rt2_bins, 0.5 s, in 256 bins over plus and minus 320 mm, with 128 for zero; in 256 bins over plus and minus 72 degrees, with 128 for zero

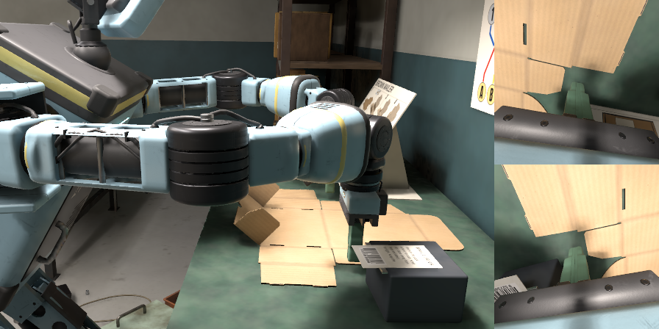R 614 -181 891, 0 0 -100, 6 100 0, 0. L 637 197 890, 0 0 -100, 6 100 0, 0. Base. Camera 422 -941 1253, 1 97 -26, 100 0 1

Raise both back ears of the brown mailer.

0 129 134 123 128 128 128 254 127 120 123 128 128 128 254 128 128 128
